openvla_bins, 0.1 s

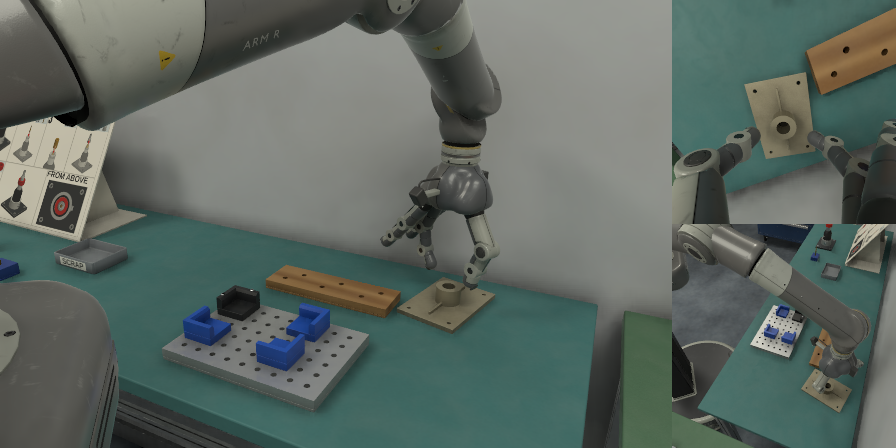R 189 68 896, -1 94 35, -59 -29 75, 63, tips 0 -44 176, 30 124 158, 0 42 178, -30 125 157. Base. Camera 453, 1 -94 -35

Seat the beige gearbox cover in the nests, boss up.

128 134 130 128 128 128 90 128 128 128 128 128 128 128 128 128 128 128 128 128 128 128
